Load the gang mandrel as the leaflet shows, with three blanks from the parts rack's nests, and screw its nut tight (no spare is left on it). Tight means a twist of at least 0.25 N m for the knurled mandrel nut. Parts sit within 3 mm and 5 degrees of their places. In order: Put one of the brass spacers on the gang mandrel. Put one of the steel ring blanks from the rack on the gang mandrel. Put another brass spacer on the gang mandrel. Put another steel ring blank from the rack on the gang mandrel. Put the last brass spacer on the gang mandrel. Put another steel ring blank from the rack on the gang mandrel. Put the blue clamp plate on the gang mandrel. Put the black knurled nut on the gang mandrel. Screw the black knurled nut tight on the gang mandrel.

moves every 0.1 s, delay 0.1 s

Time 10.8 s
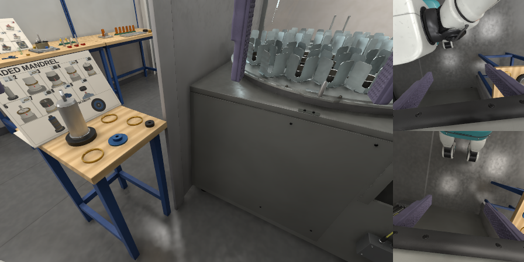C536 R528516299499600499409500541128e575484249 L457507279504600500409503542128e394476252

hold
R500498500 L500498500
R500492500e500492500 L500492500e500492500
R500485500e501484500 L500485500e499484500
R500479500e500479500 L500479500e500479500
R500475500e497478500 L500475500e502478500
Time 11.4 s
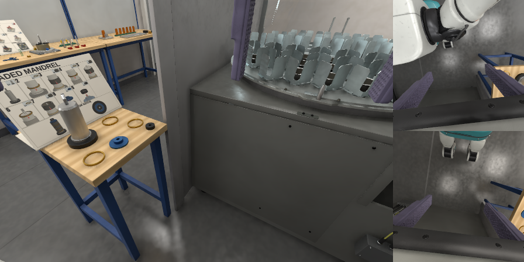C536 R528516299499600499409500541128e575484250 L457506279504600500409503542128e395476252

R500475500e497478500 L500475500e502478500
R500479500e499479500 L500479500e500480500
R500480500e500480500 L500480500e500480500
R500481500e500480500 L500481500e500480500
R500481500e500480500 L500481500e500480500
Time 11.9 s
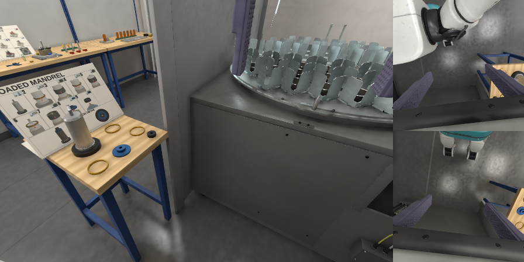C536 R528515299499600499409500541128e574483249 L457505279503600500409503542128e395475252

R500480500e500480500 L500481500e500480500
R500480500e500480500 L500480500e500480500
R500483500e502481500 L500483500e499481500
R500489500e504485501 L500489500e497484500
hold
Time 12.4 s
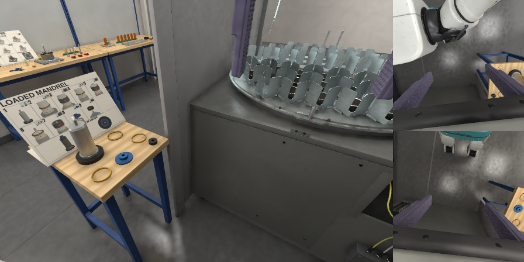C536 R528516299499600499409500541128e575484250 L457507279504600500409503542128e395476252

hold
hold
hold
hold
B501500499
B508500496
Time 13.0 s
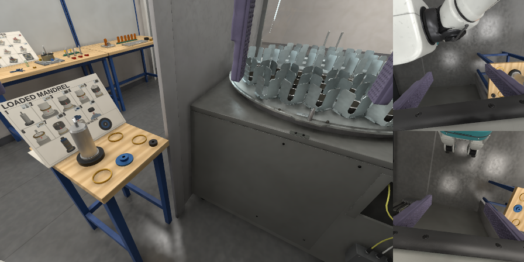C536 R528516299499600499409500541128e575484250 L457507279504600500409503542128e395476252

B520500490
B532499483
B543499477
L502500502 B552499472
B557499469
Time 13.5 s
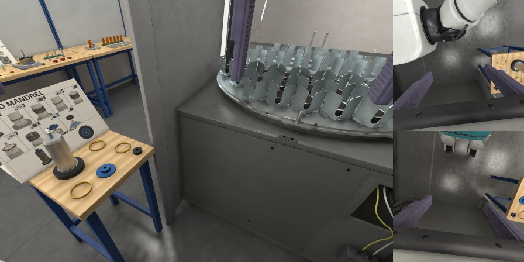C536 R528516299499600499409500541128e575484250 L457507279504600500409503542128e395476252

B561498467
R501500500 B562498466
B561498467
B557498469
B551498472
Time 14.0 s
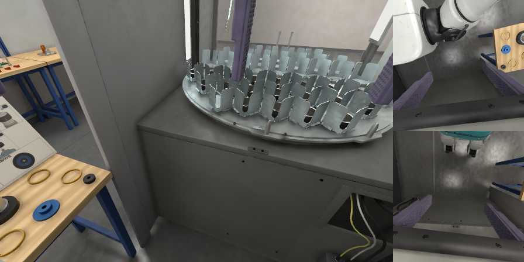C536 R528516299499600499409500541128e575484249 L457507279503600500409503542128e394476251

B543499477
B533500482
B521500488
R498499498 B509500495
B502500503
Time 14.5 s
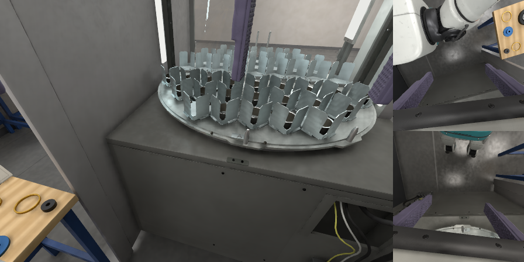C536 R528516299499600498409500541128e575484249 L457507279503600499409503542128e394476251

B501500512
B503500522
R500501502 B506500532
B508500541
L499500500 B510500549
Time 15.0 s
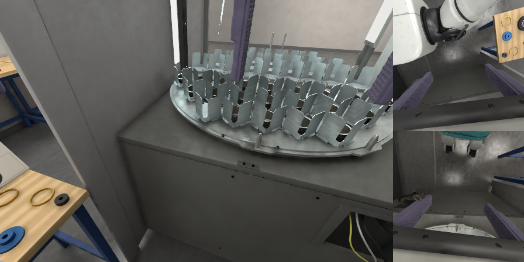C536 R528516299499600499409500541128e575484250 L457507279503600500409503542128e394476252

B511501556
L499500500 B512501562
R499500501 B512501567
B513501572
B514501576
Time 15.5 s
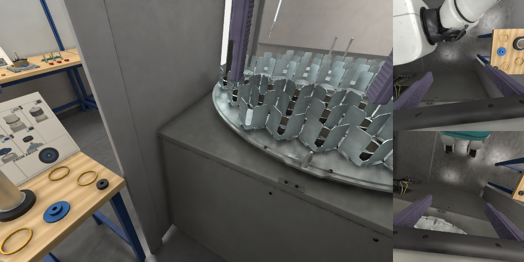C536 R527516299499600499409500541128e574484250 L456507279504600500409503542128e394476252

B514501577
B514501578
B513501577
B513501575
B513501572
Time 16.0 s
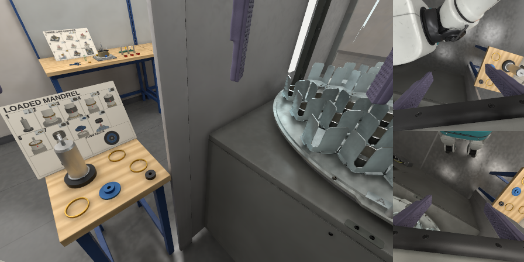C536 R527516299499600499409500541128e574484250 L456507279504600500409503542128e394476252

B512500568
B511500562
B510501555
B509501548
R500500500 B507500540
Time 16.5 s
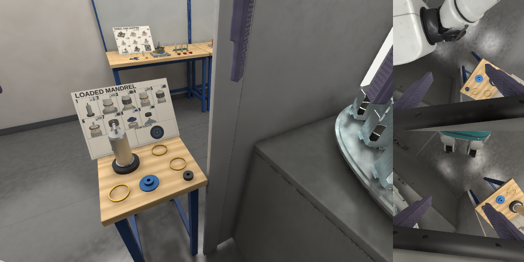C536 R527516299499600499409500541128e574484250 L456507279504600500409503542128e394476251

B505500531
B504500521
L501500500 B502500511
R501500500
hold
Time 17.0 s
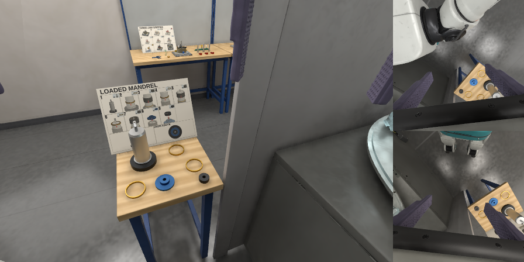C536 R528516299499600499409500541128e575484249 L457507279504600500409503542128e395476251

hold
hold
hold
R509506514506496499460e508500496 L500504513502494498461e494505511
R518513529512492498460e517503495 L501508527505487495500e490510515
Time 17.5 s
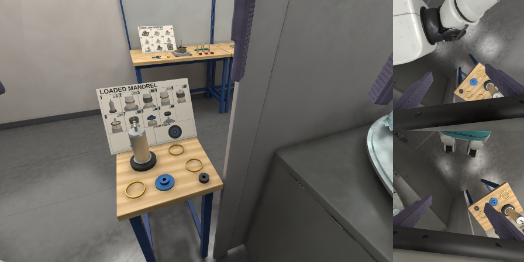C536 R529517302500600502408499538128e576484249 L456508281505600501408504538128e394477254

R526517541516489497460e524509496 L503511538506481492500
R532518548518487496500e528514497 L502513545507478491500
R535516548519485494460e529515496 L499513548509477491500
R535515546520484492460e529516494 L495513550510477491500
R533513543519483491460e529517493 L491514551510477491500
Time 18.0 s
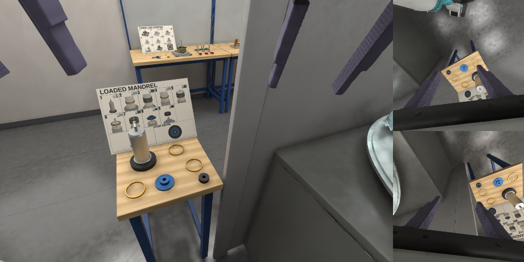C536 R546526326504593536401500512065e591491247 L455514306517597520401517500089e388483257

R531511540518483490464e527517492 L488515554511477491500
R530511535517483489500 L484516555511477491500
R529512530517483488500 L479516555512477491500
R526511524517483488500 L475516554512478491500
R524510518516483488500 L472515552513478490500
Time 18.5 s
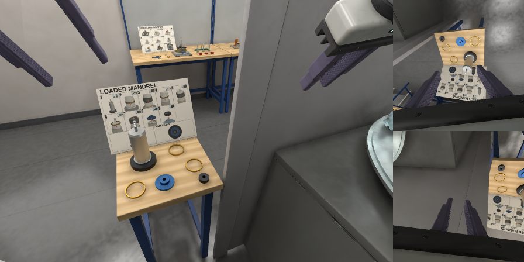C536 R561533343505576565404522482029e606502241 L445523336519587546414537464089e380492260

R521509514516483488500 L468515549514478489500e483526497
R517509511516483488500 L464517546514479489500e483528494
R515509505517483489500 L461519542514480488500e483531490
R513509499517483490500 L460521538514482487500e486528483
R510507491518484491500 L462523530513484486500e489521474
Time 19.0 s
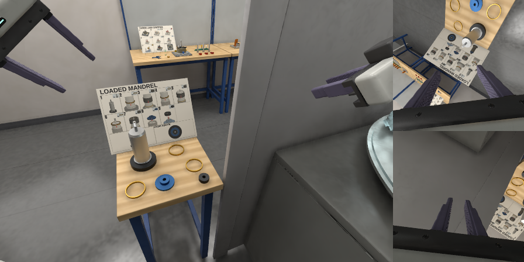C536 R571538347494551586422551464029e621516228 L424533360514568572444566449089e371508255

R508504483519484491500 L464525521513486484500e493516469
R506501474520485492500 L470527513512488482500e495513466
R504499467521486493500 L477530506510489479500
R502494459521486494500 L487532501507491477500
R500490452521486494500 L496533497505493476500
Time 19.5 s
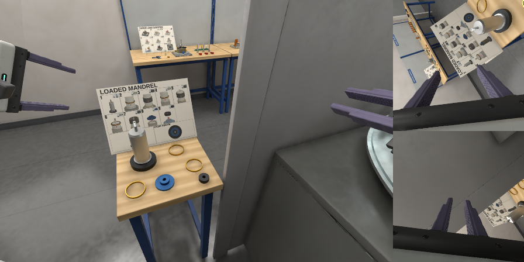C536 R574539330473518595441575470029e630532201 L410549367518546587485589457089e368516240

R497486448521486491500 L503532496503494475500
R494486448520486489500 L509530497500495474500
R491488451518486487500 L515528502498494474500
R489493456515486485500 L519525508496493475500
R488499463513486483500 L521519515494492476500
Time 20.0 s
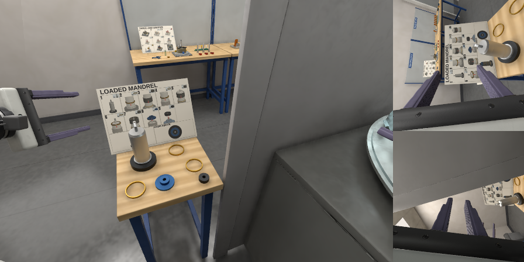C536 R571534302450494586467594488029e626537173 L416566367527534590534584458089e366535239

R490505469511486481500 L520514519493491478500
R493510475509487479500 L519507522492490480500
R495513479508487479500 L517502524491488481500
R499516484508487478500 L515498525491487483500
R503520488507488478500 L515495525491486484500
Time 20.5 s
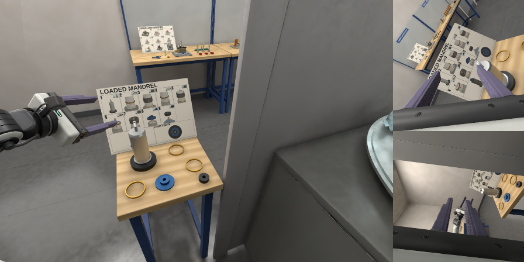C536 R568540287429504570508600503029e624537167 L426570379522537590571558459089e367547258

R507522491506488478500 L515491525490484484500
R510524493505488477500 L517487523490483484500
R514525495505489477500 L522484519490482484500
R517526497504489477500 L526483514490481485500
R520527499503489476500 L532483507490480486500
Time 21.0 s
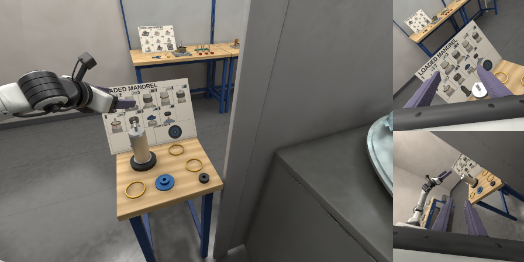C536 R575554284423531555548586519029e626536173 L437563390506550586594526479089e375536285

R523527502503489476500 L537484500489480487500
R527525504502489476500 L542487488490480489500
R531522504501490476500 L546491478491479492500e548464541
R535517504500490476500 L550500475491479493500
R539512504498491476500 L549510479491480493500
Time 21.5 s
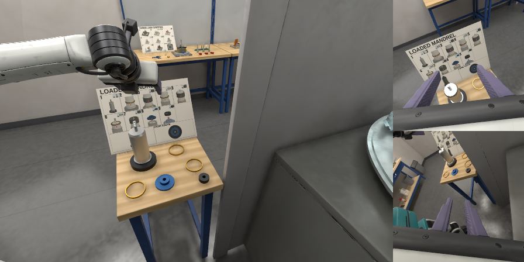C536 R592567285434563541575556535029e629534186 L462557382485566574599505515089e400517310

R542505503495492476500 L536531496493486495500
R545497502493492476500 L521548513496493498500
R546491502493492475500e499479530 L508556524498497499500e518517512
R546490502493492475500 L501557529e512519509
R547490501493493475500 L499556529
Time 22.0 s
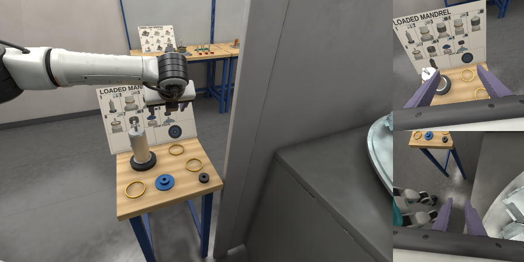C536 R618564287465591524587522544029e629525201 L473582389477572566595503530089e418522320

R549492501493493475500 L500555529
R555495503493492476500 L500554529
R560499504493492478500 L500554530
R562505504493493483500 L500554530e521526506
R561510504494494489500 L500554529e523528504
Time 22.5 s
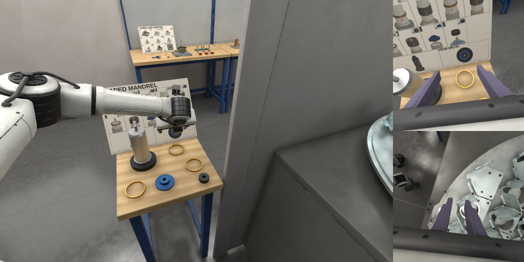C536 R653562289504600508582493557029e626518215 L474616406477572565595503530089e428537324

R556513502496495493500 L501549526e524528502
R546513501497496495500 L500540522
R527508501 L499522513
R509503500500499498500
R502500500
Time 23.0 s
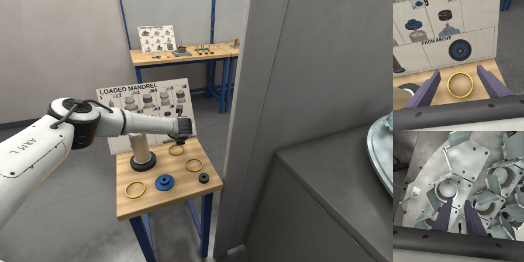C536 R669566289509600504579491561029e622518226 L474630413478572566595502530089e438547325

hold
R500501501
hold
R500502500 L500501500
R498511501 L501506498
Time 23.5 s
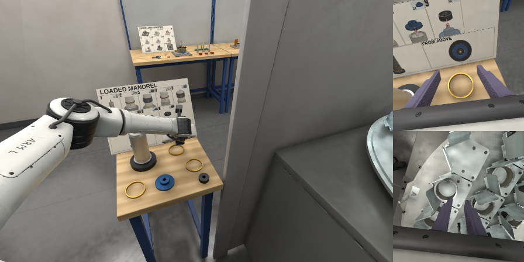C536 R669567289509599504579490561029e623519225 L474630414478572566596502529089e437547325

R496522501501501500500 L501512496
R497532501 L501516496501501500500
R500539501 L500518496
R502542501 L500519497
R504540501 L501517499
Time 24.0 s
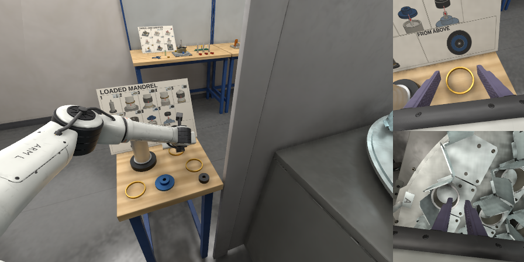C536 R668585290509599505579490560029e626526221 L474639412479571567596502528089e439552324

R503529501 L501512500
R501517500 L500507500
R500507500 L499503500
hold
hold
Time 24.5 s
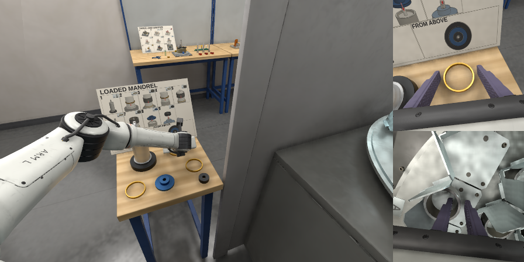C536 R669594290509599505579490560029e626530221 L474642412479571567596502528089e440555324

R500500501500500500471 L500501499500500500473
hold
hold
L500501500
hold
R500500500
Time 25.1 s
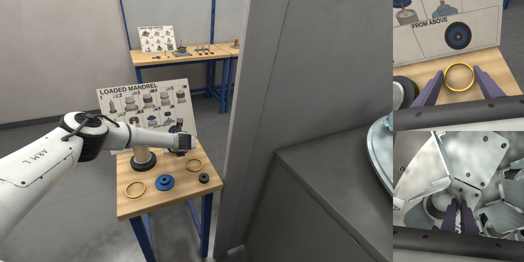C536 R669594290509599505579490560008e626530221 L474642412479571567596502528073e440555324

R499493500 L500496500
R498481500500499500500 L500487501
R497465499 L499470501500502499500
R495452498 L497455499500505499500e474470503
R494448498499500500500e494476505 L495445499500509500500e466463501
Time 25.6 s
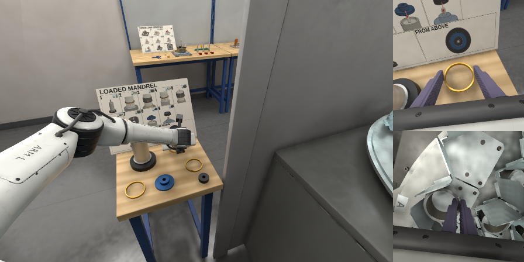C536 R668584290509599505579489561007e625525221 L474633411481571568597501526073e433547324

R495452499 L494441498499513500500e460463495
R495463498 L493438498499515500500
R493477498 L494437497500515500500
R482487498501501501500 L493438494500515500500
R464493498502503503500 L487440491500517500500
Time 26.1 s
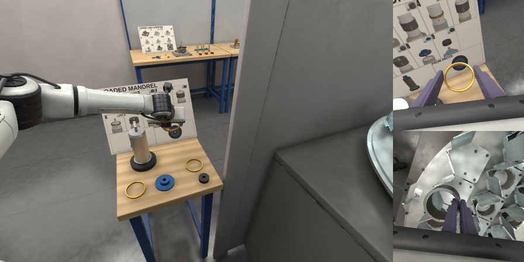C536 R664564289509599505579490561007e624517221 L471600410499571570600501501073e411530318

R451498495504504504500 L475453485500517500500
R445503488505505505500 L460474479500517500500
R450509477505507506500 L451493475500516500500
R462513465506507507500 L450505474499514500500
R473515455506507508500 L461515479499511500500
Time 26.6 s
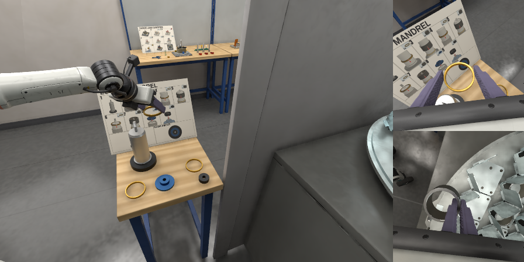C536 R639567281504599514585489552007e629524198 L451584400520572567595502470073e384532298

R480516449506507509500 L478524488500506500500
R483516448506507508500 L491529496500502500500
R484515447505507507500 L496527500
R486513451505507507500 L498518500
R487511457505506507500e476525453 L499508500
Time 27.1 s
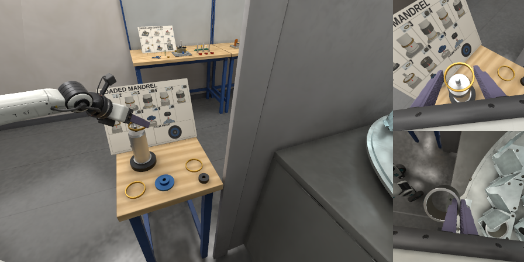C536 R628576253495596526592494538007e622537164 L442597395526572565593501462073e380535293

R491507471503504505500 Le502499501
R496502488501502503500
hold
R500500500
hold
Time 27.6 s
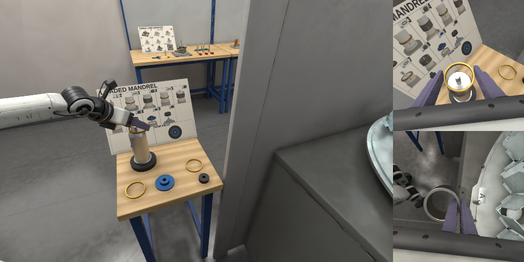C536 R625579243491595531594498533007e617542155 L442598395525572565593501462073e380535294

L499500498
L497501497
L496502496501500500500
L497503494
L497505495501500501500
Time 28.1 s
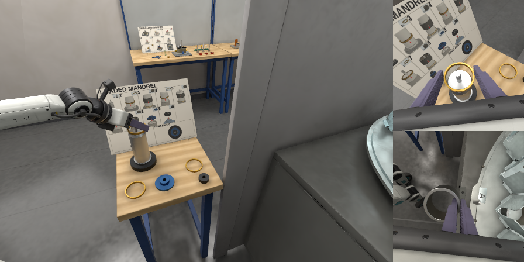C536 R625579243491595531594498533007e617542155 L441599394525571565593502462073e379536292

L498507497
L499508499
L499508500
L500507500
L500507500
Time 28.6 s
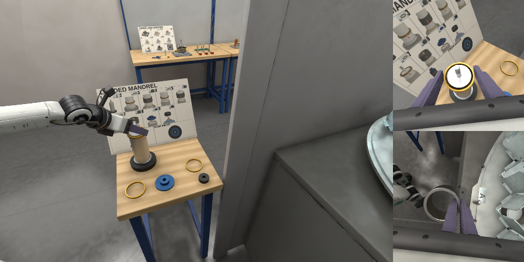C536 R625579243491595531594498533007e617542155 L440603393525571566593503462073e379536292

L500505500
hold
hold
L500507500
L500517500
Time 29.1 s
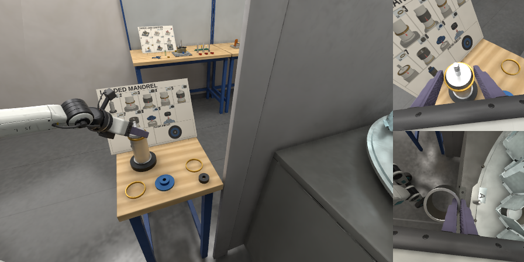C536 R625579243491595531594498533007e617542155 L440605393525571566593503462073e379537292

L500528501
L500535501
L500538501e509503513
L500538500e511504513
L500536500
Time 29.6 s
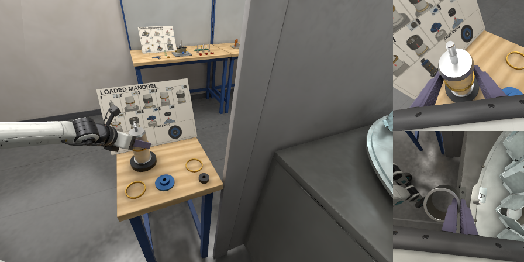C536 R625579243491595531594498533007e617542155 L440623393525571566593503462073e383539298

L500533500
L500522499
L500510499
L500504499
hold
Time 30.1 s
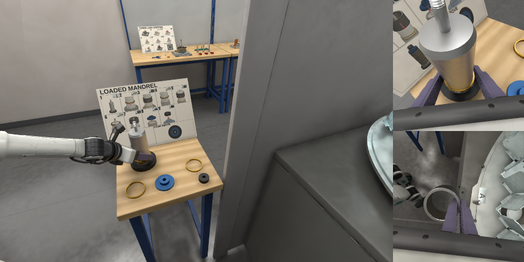C536 R625579243491595531594498533007e617542155 L440635393525571566593503462073e386543301

hold
L500502500500500500535
L500501500
hold
hold
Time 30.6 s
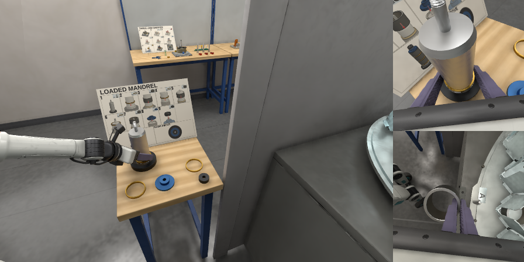C536 R625579243491595531594498533007e617542155 L440635393525571566593502462073e386543301

hold
hold
hold
hold
R498499501 L499499500
R488502508499501501500
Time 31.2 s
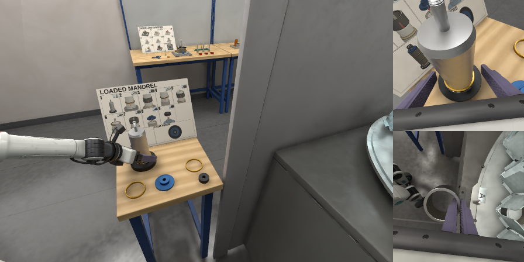C536 R625579243491595531594498533007e617541155 L440635393525571566593503462108e386543301

R476505518498503502500
R465509527497504503500
R458511534497504503500 L499500498
R457512536497505503500 L494499486
R457512537497505504500 L489498472500501500500
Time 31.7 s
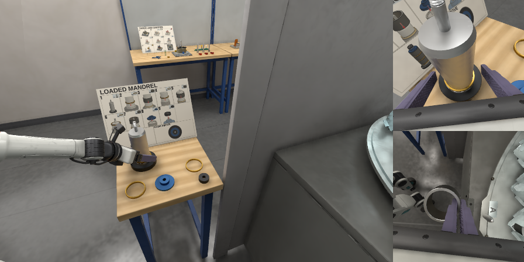C536 R608584256490596526596503527007e625535171 L440635391525571566593503462108e384543298

R456512536497505504500e513484552 L490494460500505500500
R455512535497505503500e509483555 L495491454500509500500
R461510532497504503500e504486553 L506489462500513501500
R466508529498503503500e500490547 L515487472499517501500
R468508529498504503500 L521486477499518501500
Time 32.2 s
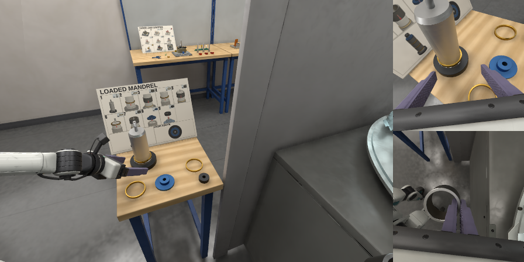C536 R585591275487597521598509518007e629527201 L439630371534571561586504448108e374539283

R466508530498504503500 L527484479500519500500
R463509532498504503500 L532484478500521501500
R459510534498504503500 L539482478500522501500
R455510536498505503500e478499556 L548481478500524501500
R455510537497505503500e472500556 L552481478500524501500
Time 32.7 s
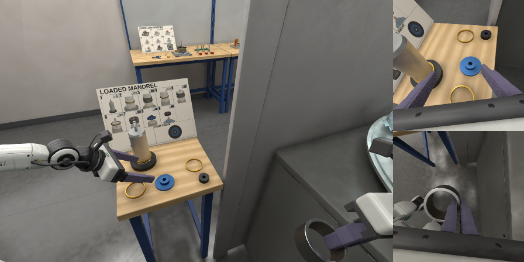C536 R564597292485597517599514509007e621525231 L456621360553572544560505420108e374539283

R456509539497505504500e469502551 L552482478500523501500
R455510539498505504500 L550481474500524501500
R454511538498505503500 L548480468500524501500
R455510537498505503500 L545480462500524501500e515497522
R456508536498504504500 L541480459500524501500e516494522
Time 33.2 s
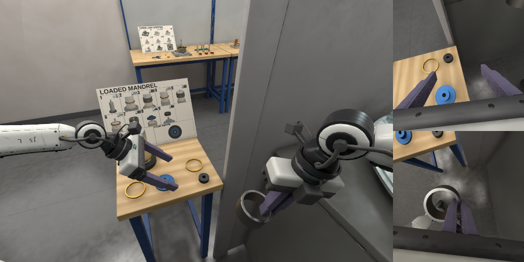C536 R538605313481598511598519498007e600529258 L484610345565574516517506402108e382539296

R458504529499503503500 L535482461500522501500
R460498521500503502500 L529485465500519501500
R464493514 L517491478500512500500
R467491509 L506496492
R471491506
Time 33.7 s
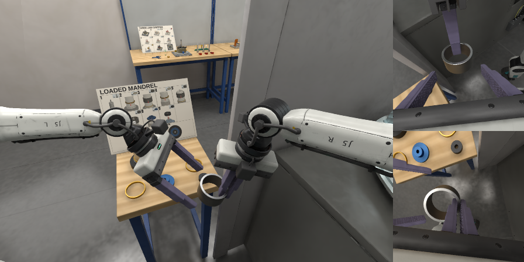C536 R516606325479597509597522493007e581531269 L499602329566575495485507401108e388537303

R475491504
R485494503
hold
hold
hold
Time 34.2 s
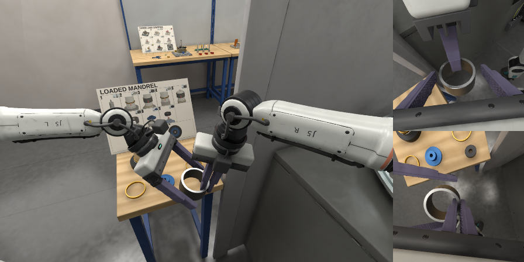C536 R507603326479597510597522493007e575531271 L499602329566575495485507401108e388537303

hold
L499502501500500500460
L498503502500500500460
L498502501500500500460
L499501500500500500467
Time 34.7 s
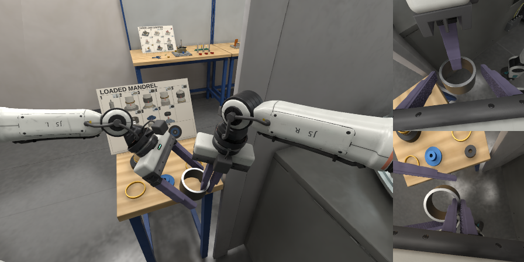C536 R507603326479597510597522493007e575531271 L499603329566575495485507401077e388538303

L500500500
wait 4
R500499499500500500522
hold
R500498500
hold
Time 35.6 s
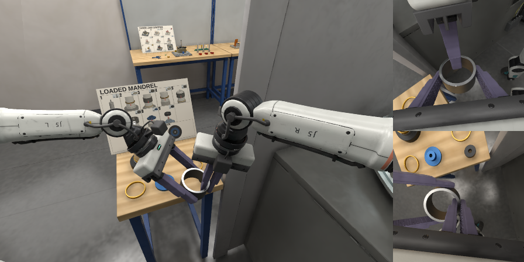C536 R507603326479597510597522493020e575530271 L499604329566575495485507401077e388538303

hold
hold
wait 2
R500500499
R501500499
R502495499
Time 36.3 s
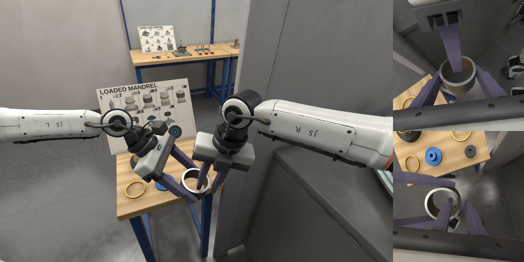C536 R507603326479597510597522493029e575530271 L499604330566575495485507401077e388538303

R503488498
R506481497
R511475497
R525479495 L496493504500498499500
R544492490 L488482510500495498500
